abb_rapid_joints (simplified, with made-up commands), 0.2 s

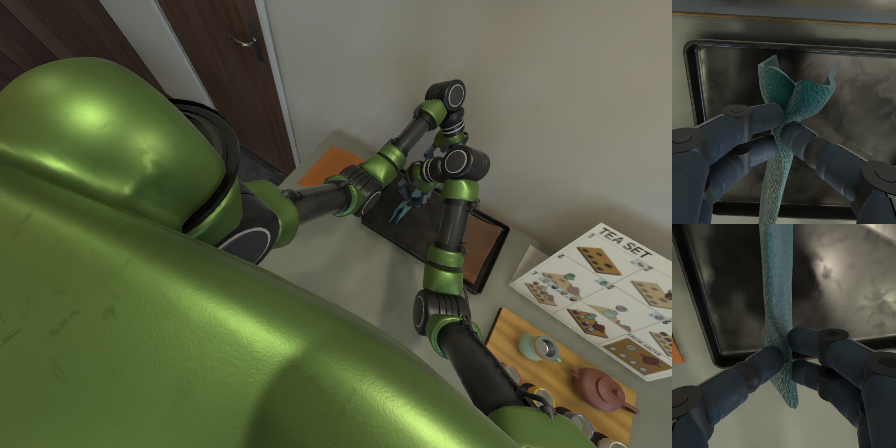R joints -28 24 99 35 -99 132, 524 82 170, 0 0 -100, -1 -100 0, 1, tips 0 -8 143, 12 11 145, -12 10 145. L joints -7 43 67 40 -101 107, 695 77 170, 0 0 -100, -2 -100 0, 0, tips 0 6 143, 12 -9 145, -12 -9 146. Torso joints 604. Base. Head 37 65. Camera 83 37 807, 33 25 -91, 61 -80 0
T_ROB_R: MoveAbsJ [-27.8,24.3,98.7,34.8,-99.0,131.6], v10, fine, tool0;
T_ROB_R: g_MoveTo 1.4;
T_ROB_R: Set_thumb [0.0,-8.4,142.9];
T_ROB_R: Set_index [11.5,10.6,145.4];
T_ROB_R: Set_middle [-11.5,9.7,145.0];
T_ROB_L: MoveAbsJ [-6.9,42.7,66.8,40.5,-101.2,107.0], v10, fine, tool0;
T_ROB_L: g_MoveTo 0.0;
T_ROB_L: Set_thumb [0.0,6.4,142.9];
T_ROB_L: Set_index [11.5,-9.2,145.4];
T_ROB_L: Set_middle [-11.5,-9.4,145.8];
Set_torso [604.5];
Set_base [0.0,0.0,0.0];
Set_head [37.3,65.3];

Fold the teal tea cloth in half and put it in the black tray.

T_ROB_R: MoveAbsJ [-28.0,24.2,98.6,34.7,-98.9,131.7], v10, fine, tool0;
T_ROB_R: g_MoveTo 0.0;
T_ROB_R: Set_thumb [0.0,2.5,137.7];
T_ROB_R: Set_index [11.5,0.0,141.2];
T_ROB_R: Set_middle [-11.5,1.3,141.7];
T_ROB_L: MoveAbsJ [-6.8,42.6,66.8,40.5,-101.1,106.8], v10, fine, tool0;
T_ROB_L: Set_thumb [0.0,-4.9,137.6];
T_ROB_L: Set_index [11.5,0.2,141.8];
T_ROB_L: Set_middle [-11.5,1.2,141.5];
Set_base [-0.1,0.1,0.0];
